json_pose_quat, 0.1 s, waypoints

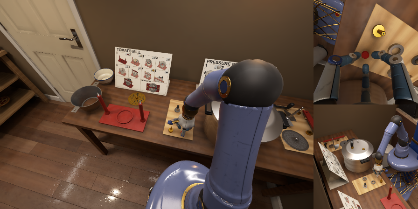R 404 97 49, 0 0 -100, 100 -8 0, 32, tips 0 -23 146, 21 12 146, -21 12 146. Base. Camera 14 168 734, 62 14 -78, 22 -98 0
{"arm": {"position": [0.404, 0.097, 0.049], "rotation": [0.000, -0.734, -0.679, 0.000], "gripper": 0.032, "thumb": [0.000, -0.023, 0.146], "index": [0.021, 0.012, 0.146], "middle": [-0.021, 0.012, 0.146]}, "base": [0.000, 0.000, 0.000]}

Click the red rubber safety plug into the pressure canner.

{"arm": {"position": [0.404, 0.097, 0.033], "rotation": [-0.001, -0.737, -0.676, 0.001], "gripper": 0.029, "thumb": [0.000, -0.024, 0.146], "index": [0.021, 0.012, 0.147], "middle": [-0.021, 0.012, 0.147]}}
